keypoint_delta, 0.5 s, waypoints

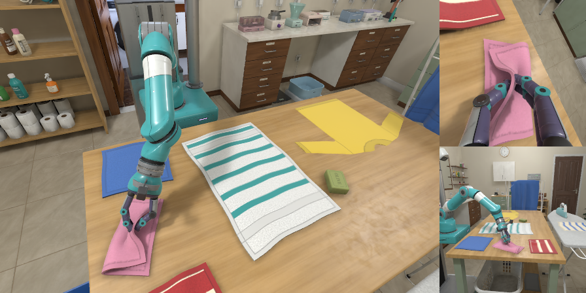R -174 498 275, -25 76 -60, -94 -33 -2, 1, tips 0 -8 124, 10 6 124, -10 8 125. Camera 542, 3 67 75, 100 -5 0

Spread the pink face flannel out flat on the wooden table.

R533516501459484498470481499t500509496i500493497m500490496
